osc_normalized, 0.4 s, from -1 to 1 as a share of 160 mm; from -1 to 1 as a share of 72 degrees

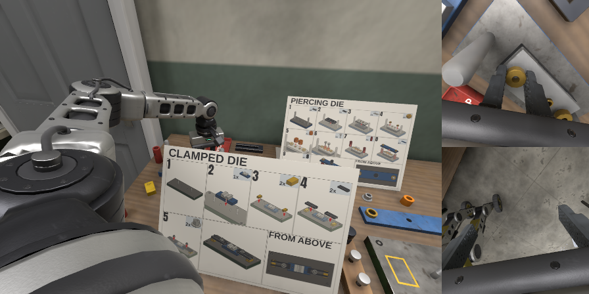R 305 -461 369, 0 0 -100, 0 -100 0, 110. L 397 532 71, 0 0 -100, -94 35 0, 25. Base. Head 52 36. Camera 94 69 524, 50 64 -58, 79 -62 0

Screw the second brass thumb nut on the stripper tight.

[0.000, 0.000, 0.000, 0.000, 0.000, 0.000, -1.00, 0.004, 0.000, -0.001, 0.000, 0.000, -0.599, 1.00, 0.000, 0.000, 0.000, 0.000, 0.000]
